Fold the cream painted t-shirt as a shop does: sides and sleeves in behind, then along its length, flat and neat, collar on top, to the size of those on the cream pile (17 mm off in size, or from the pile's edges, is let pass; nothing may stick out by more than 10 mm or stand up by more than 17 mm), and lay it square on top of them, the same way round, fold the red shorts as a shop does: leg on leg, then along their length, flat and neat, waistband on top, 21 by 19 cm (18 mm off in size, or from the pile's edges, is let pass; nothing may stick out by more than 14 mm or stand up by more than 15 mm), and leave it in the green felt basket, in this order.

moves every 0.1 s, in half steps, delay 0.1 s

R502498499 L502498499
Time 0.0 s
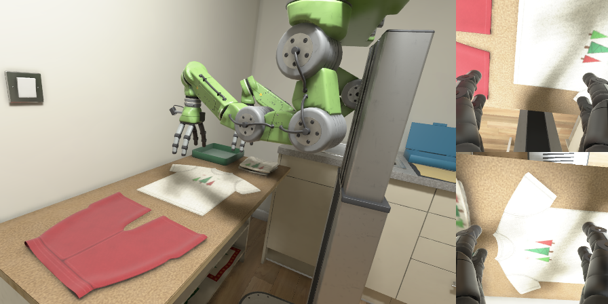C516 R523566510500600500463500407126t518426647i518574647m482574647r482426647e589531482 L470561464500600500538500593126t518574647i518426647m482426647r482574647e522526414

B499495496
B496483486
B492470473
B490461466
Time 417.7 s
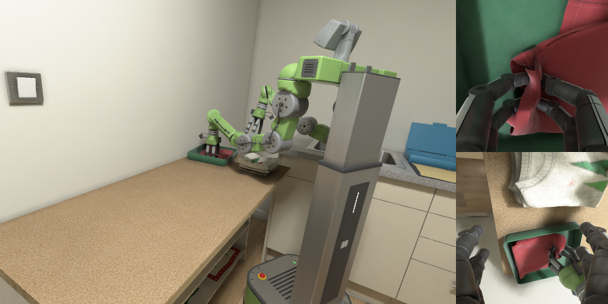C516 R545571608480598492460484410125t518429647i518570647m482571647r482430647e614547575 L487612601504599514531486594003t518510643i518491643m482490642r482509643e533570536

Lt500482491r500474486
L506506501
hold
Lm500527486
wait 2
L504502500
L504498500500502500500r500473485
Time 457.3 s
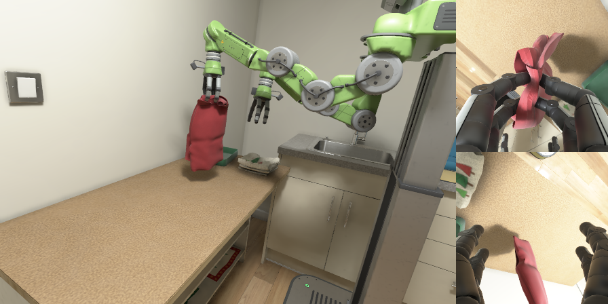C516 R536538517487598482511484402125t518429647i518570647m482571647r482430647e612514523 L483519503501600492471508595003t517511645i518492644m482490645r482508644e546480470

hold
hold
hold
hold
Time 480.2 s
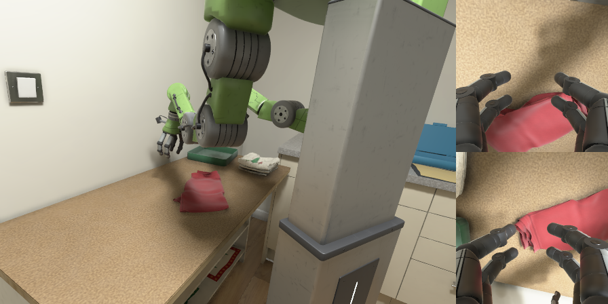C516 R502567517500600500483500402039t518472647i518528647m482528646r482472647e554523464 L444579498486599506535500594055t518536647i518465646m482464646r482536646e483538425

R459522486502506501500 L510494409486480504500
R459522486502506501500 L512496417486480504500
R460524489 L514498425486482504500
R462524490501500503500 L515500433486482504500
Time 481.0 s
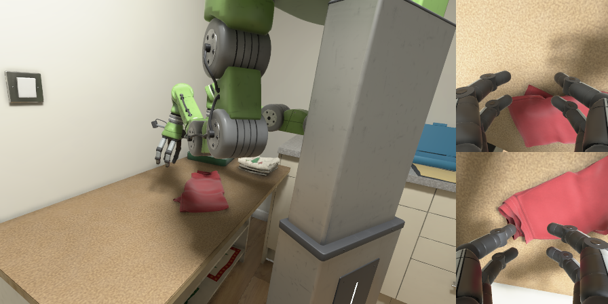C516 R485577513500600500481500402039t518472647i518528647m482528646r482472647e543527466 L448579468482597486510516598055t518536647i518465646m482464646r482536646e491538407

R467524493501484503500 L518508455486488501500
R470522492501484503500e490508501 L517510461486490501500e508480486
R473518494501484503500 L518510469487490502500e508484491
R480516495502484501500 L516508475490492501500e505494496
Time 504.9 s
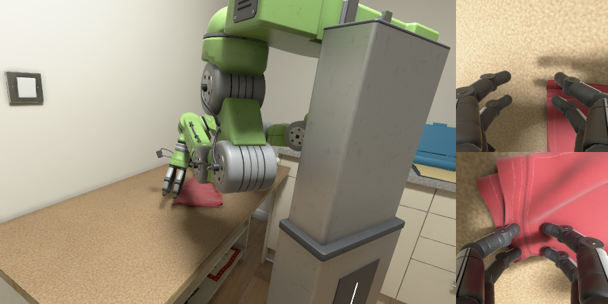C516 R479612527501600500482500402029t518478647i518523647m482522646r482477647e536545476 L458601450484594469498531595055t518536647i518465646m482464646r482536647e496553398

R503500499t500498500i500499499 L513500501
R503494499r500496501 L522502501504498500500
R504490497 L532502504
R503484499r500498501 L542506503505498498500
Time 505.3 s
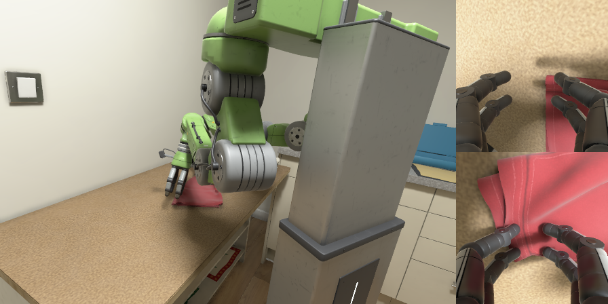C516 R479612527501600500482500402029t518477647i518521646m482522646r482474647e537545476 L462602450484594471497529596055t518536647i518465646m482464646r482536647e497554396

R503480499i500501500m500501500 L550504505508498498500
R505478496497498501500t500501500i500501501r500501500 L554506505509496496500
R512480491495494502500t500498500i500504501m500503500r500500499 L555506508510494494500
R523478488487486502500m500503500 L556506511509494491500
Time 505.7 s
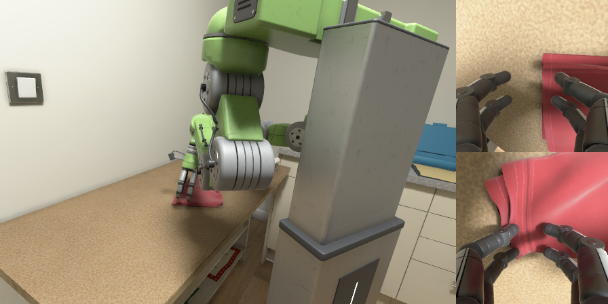C516 R480608526500600498484498401030t518476647i518523647m482523646r482474647e537544476 L472603452486596476495523597055t518536647i518465646m482464646r482536647e499557393

R535480483483478502500i500503500r500500499 L558504512509494489500
R539482480478474502500t500497500i500504500m500503500r500498500 L551504510507494488500
R539488480479476500500m500503500r500498500 L546506508507494488500
R532494484482482499500 L536508506506496490500
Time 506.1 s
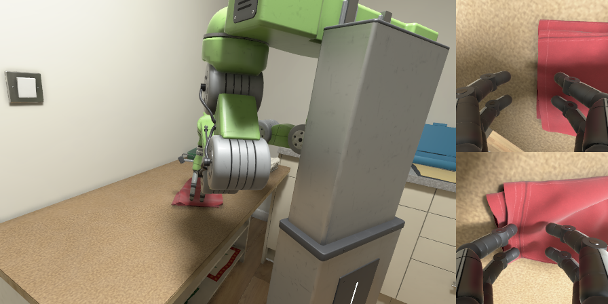C516 R487604522500599485500485401038t518473647i518527647m482527646r482473647e541542477 L483604454495598481492518598055t518536647i518465646m482464646r482536647e500558392

R524502486487486499500 L526508503503498490500
R517508491491492500500 L517508503502498492500
R513512493494494499500 L511508501501498494500
R509510496e500502504 L507506499500500496500e499496502
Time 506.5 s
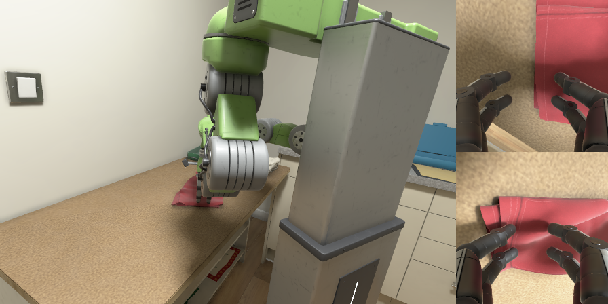C516 R490606520502597478507478403040t518472647i518528647m482528647r482472647e543542478 L487606455500599483492517598055t518536647i518465646m482464646r482536647e500560392

R505504498e501498503 L504504497499500497500
R504500497
hold
hold
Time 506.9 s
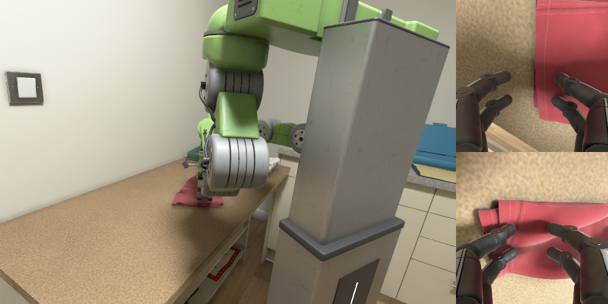C516 R491607520502597477507477403040t518472647i518528647m482528647r482472647e543542478 L487607455502598482492518598055t518536647i518465646m482464646r482536647e500559391

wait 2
R501502498 L500500500
R502504501 L500504500
R502508501 L501508498
R501512503 L503512499
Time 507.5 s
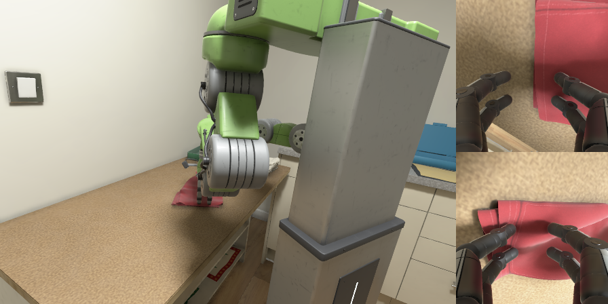C516 R491607520502597478507477403040t518472647i518528647m482528647r482472647e543542479 L487607455502598482492518598055t518536647i518465646m482464646r482536647e500560392

R501514503 L502512501
R501514503501498503500 L500512500
R502510501 L501508498
R503506499 L501506498
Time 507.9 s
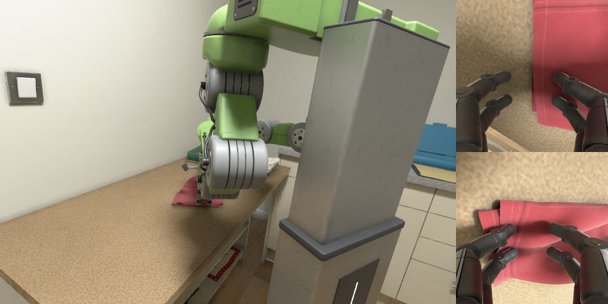C516 R491610521502597477508477403040t518472647i518528647m482528647r482472647e543543479 L487610456502598482492518598055t518536647i518465646m482464646r482536647e500562392

hold
R501502498t500499500 L501502498
R501502498500502500500 Lr500500499
R504502497 L499500497500502500500
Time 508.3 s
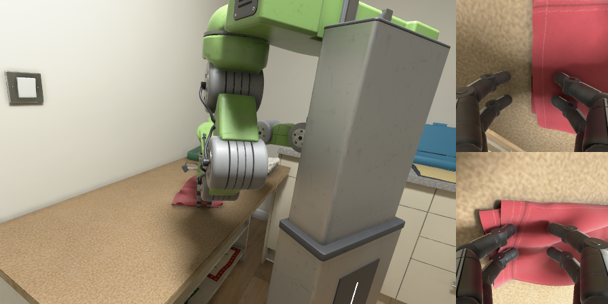C516 R491611521502597478508478403039t518473647i518528647m482528647r482473647e543543479 L487611456501598483492517598055t518536647i518465646m482464646r482536647e500562392

R505500496500502500500r500499500
R506500494500504500500 L497500496500504500500t500499500r500499500
R507500492 L497500494500504500500
R509500491498504499500t500499500r500499500 L495500493500504500500
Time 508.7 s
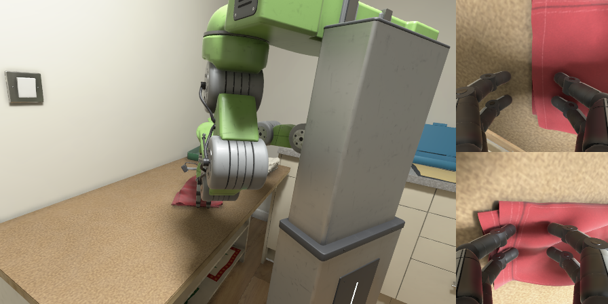C516 R491611521501598478506478403040t518472647i518528647m482528647r482472647e544544478 L487611455501598483495517598055t518536647i518465646m482464646r482536646e500562391

R509502491498506499500 L495500493500506500500
R508502491 L494498494t501500500
R507500492500506500500 L494498494500504500500
R507500492500506500500 L494500494499506502500
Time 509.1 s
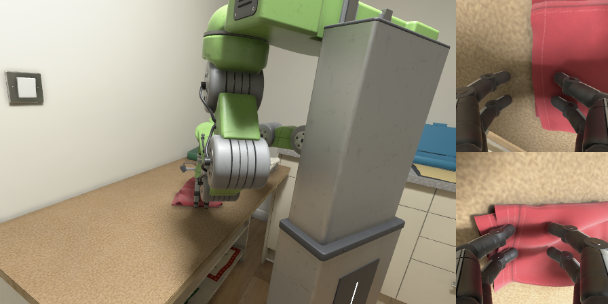C516 R493611519501598478503478403041t518471647i518528647m482528647r482472646e545546477 L485611454501598483498517598055t519535647i518465646m482464646r482535646e500562390

R508500493500506500500 L496500495499506502500
R509500491498506499500 L496500495500506500500
R507500492 L496500495
R507500492499504502500t500501500 L497500494500504500500r500500501
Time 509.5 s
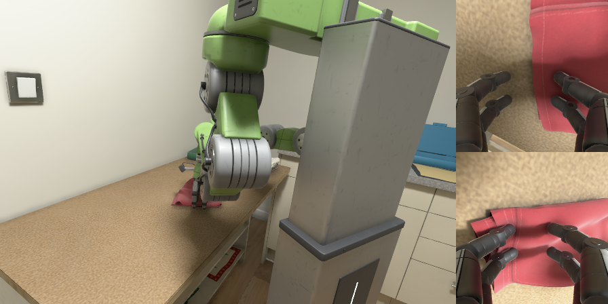C516 R494611518500597478499478403041t518471647i518528647m482528647r482472646e546547476 L484611453500598483502517598055t519535647i518465646m482464646r482535646e500561390

Lt499500500
R505500496500502500500 L497498496
Rt501501500
Rr500501500
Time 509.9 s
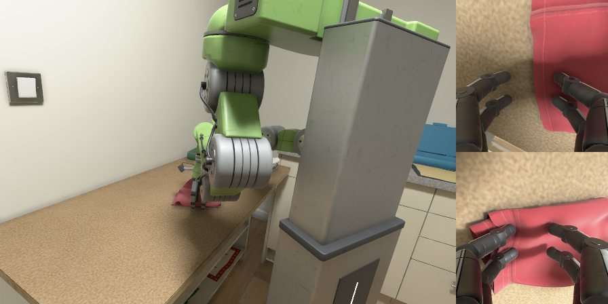C516 R494611518499597478498478403040t518472647i518528647m482528647r482472646e547548475 L483611453500598483503517598055t518536647i518465646m482464646r482536647e500561389

R501500498
Lr500499499
hold
R501498498 L501498498
R501494498t499500500 L501494498
R501488498r500500501 L503488499
R501480498 L503482499
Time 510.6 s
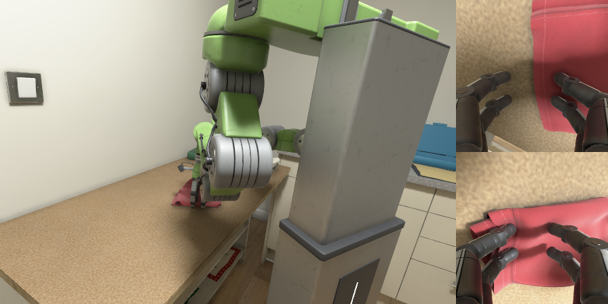C516 R494610518499597478497478403040t519472647i518528647m482528647r482472646e547547475 L483610453500598483503517598055t518536647i518465646m482464646r482535646e500560389

R503472499r500499500 L501474498
R504468500t500499500 L499468502
R510466506504500500500 L496462516503500499500t500495499i500506499m500506499r500494499
R517464514509498500500i500501500m500501500 L491458532506498501500t500498500i500502500m500502500r500498500
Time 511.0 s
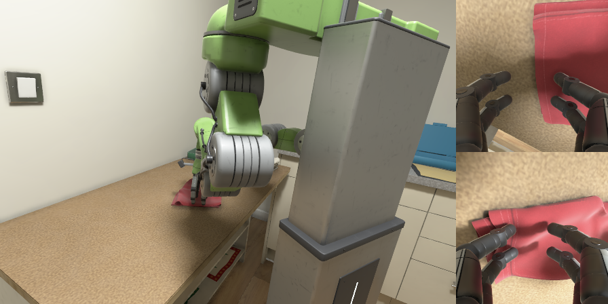C516 R494606518499597478497478403040t518472647i518528647m482528647r482472647e547546475 L483605453500598483503517598055t518536647i518465646m482464646r482535646e500557390

R523464520512496500500 L488454546507496499500t500495499i500507499m500507499r500493499
R526464524513496498500 L485452556509496500500t500489498i500516497m500516497r500484497
R524466527512496500500 L482450565509496500500t500498500i500503500m500503500r500498500
R522468531510496499500 L479452571509496500500t500492499i500510498m500510498r500490498
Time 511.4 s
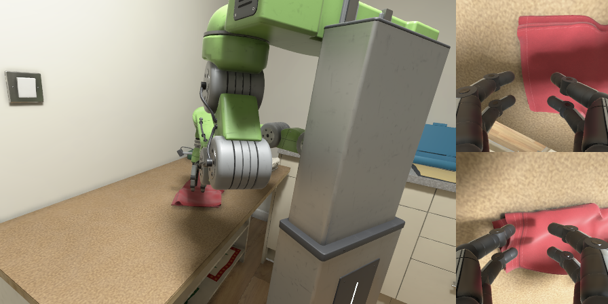C516 R499598523500599486500486401041t518471647i518529647m482529647r482471647e550543474 L480595464500599488501512599035t518527645i518476645m482476645r482524645e497551400

R520474530507496499500 L479456571509496500500t500504501i500493502m500494502r500507502
R516476525507496499500 L481462563509496500500t500502501i500495502r500505502
R511484518 L486474545
R508488511504498500500 L492482527506498501500
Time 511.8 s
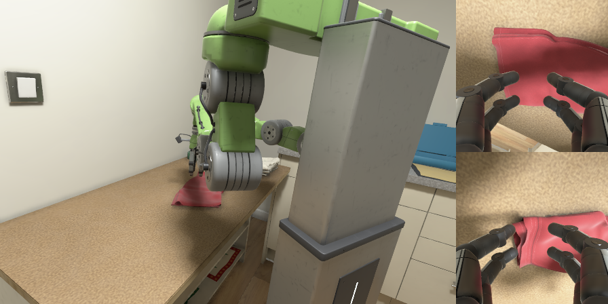C516 R502593529500600492502492400041t518471647i518529647m482529647r482471647e551541475 L476587478501600493498507600040t518528646i518472646m482473646r482528646e494546412

L497492510i500499500
R503496499 L499496502
hold
hold
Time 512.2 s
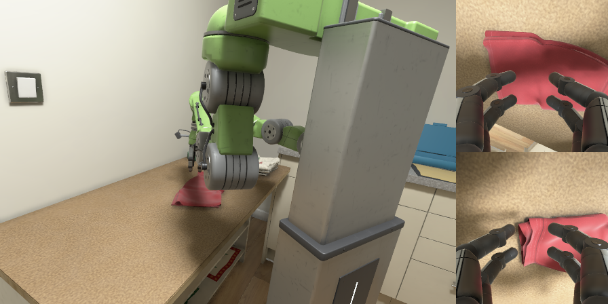C516 R503592530500600493503493400041t518471647i518529647m482529647r482471647e552541475 L475586481500600495497505600042t518529646i518471647m482471646r482529647e494547413

L501498498
hold
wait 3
R498500495 B500499500
R496500491 B502497500
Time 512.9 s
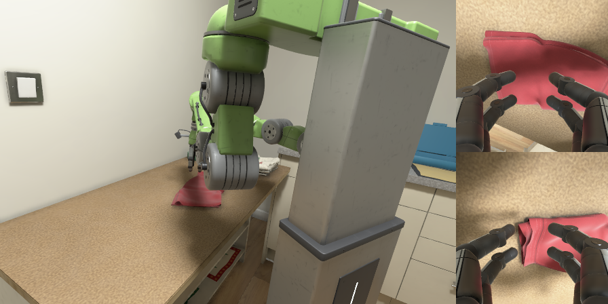C516 R503592530500600493503493400041t518471647i518529647m482529647r482471647e552541475 L475586481500600495497505600042t518529646i518471647m482471646r482529647e494547413

R494498485 B504494500
R494498483 B505492500
R490500481 B506490500
R489500475 B507488500
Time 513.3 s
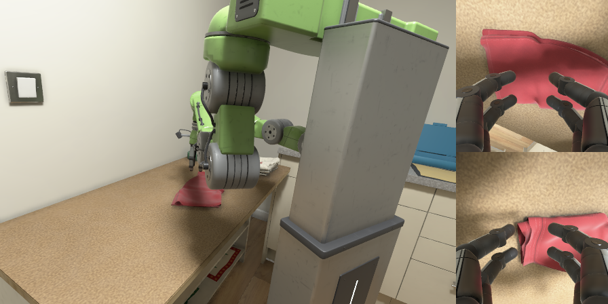C516 R503592530500600493503493400041t518471647i518529647m482529647r482471647e552541476 L476586483500600495497505600042t518529646i518471647m482471646r482529647e495547415

R488498473 B508488500
R490500474 B507488500
R490498476 B507489500
R491498479 B506491500
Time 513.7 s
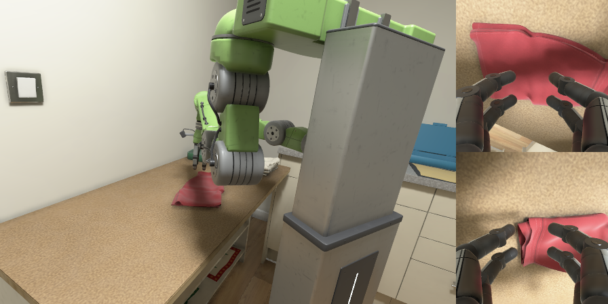C516 R503592530500600493503493400041t518471647i518529647m482529647r482471647e555542478 L479586488500600495497505600042t518529646i518471647m482471646r482529647e498547420

R493498484 B504493500
R494498490 B502496500
hold
hold
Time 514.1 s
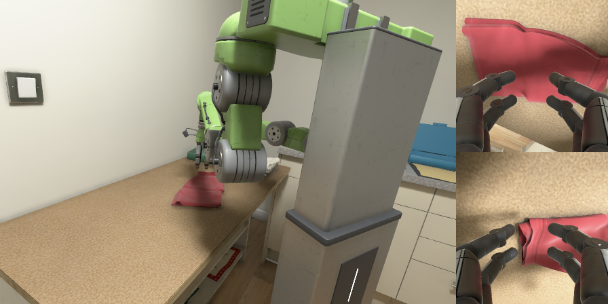C516 R503592530500600493503493400041t518471647i518529647m482529647r482471647e556543480 L481586491500600495497505600042t518529646i518471647m482471646r482529647e500547423

hold
hold
hold
hold
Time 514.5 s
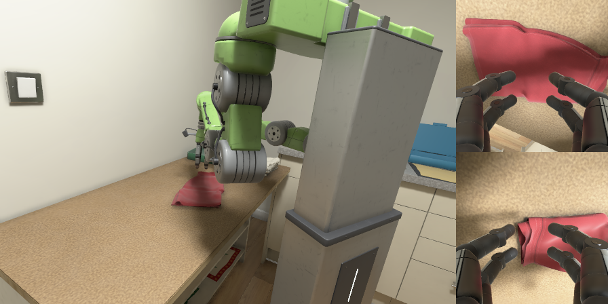C516 R503592530500600493503493400041t518471647i518529647m482529647r482471647e556543480 L481586491500600495497505600042t518529646i518471647m482471646r482529647e499547423

L501500507
Rt500501500i500498500m500499500r500501500 L497500517i500501500m500501500r500498500
R503500499i500499500 L493502533t500499500r500499500
R503502502t500502500i500498500m500498500r500502500 L490504547t500498500i500502500m500502500r500498500e488494546
